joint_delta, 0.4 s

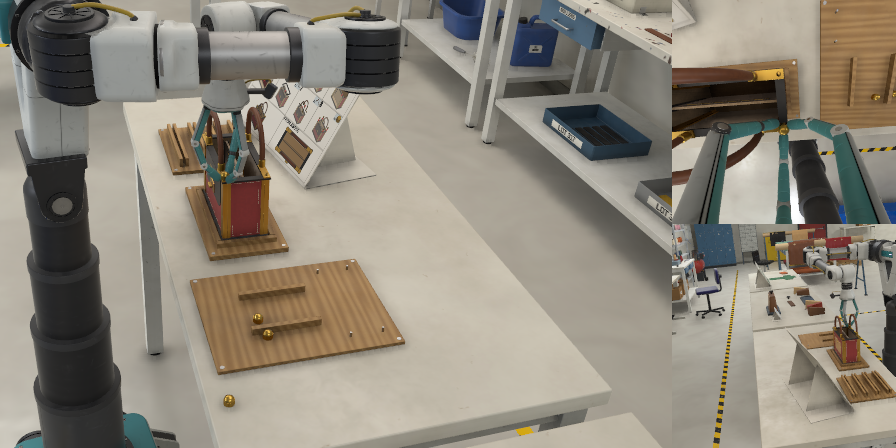R joints 92 20 -102 117 -94 79 50, 317 37 157, 0 1 -100, -67 -74 -1, 14, tips 0 -15 199, 10 6 199, -12 6 199. Torso joints 479. Base. Camera -138 -1256 909, 41 75 -53, 90 -43 8

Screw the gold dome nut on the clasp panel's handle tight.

R497500505500499504605486t500511497i487492494m517491493 B500500500
